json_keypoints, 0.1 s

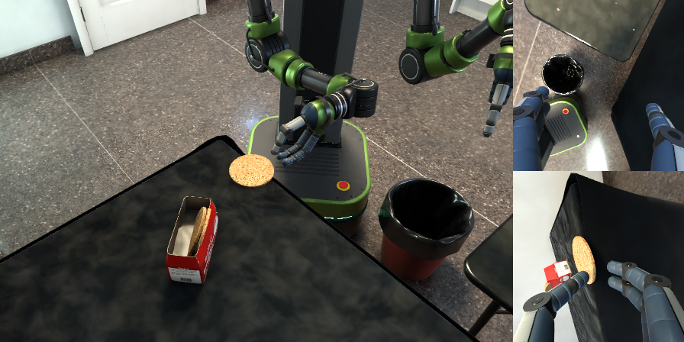R 535 -86 14, 53 -65 -54, -34 43 -84, 24, tips 0 -21 145, 12 20 146, -12 20 147. L 454 368 102, 13 5 -99, 91 -41 10, 126, tips 0 75 145, 12 -74 147, -12 -74 147. Camera 1260 -64 704, -69 -8 -72, -10 99 0
{"right": {"points": [471.8, -7.2, 79.0, 542.4, -95.3, 32.4, 527.4, -76.3, -4.9], "thumb": [0.0, -21.3, 145.1], "index": [11.5, 20.2, 146.4], "middle": [-11.5, 20.3, 146.8]}, "left": {"points": [438.2, 361.8, 220.6, 520.0, 338.0, 108.9, 387.6, 398.2, 94.7], "thumb": [0.0, 75.2, 145.4], "index": [11.5, -74.1, 146.5], "middle": [-11.5, -74.1, 146.5]}}

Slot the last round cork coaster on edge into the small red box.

{"right": {"points": [473.8, -9.4, 77.5, 544.3, -97.4, 30.9, 529.5, -78.4, -6.3], "index": [11.5, 20.3, 146.3], "middle": [-11.5, 20.0, 146.7]}, "left": {"points": [438.1, 361.7, 220.7, 519.8, 337.9, 108.9, 387.5, 398.2, 94.8]}}
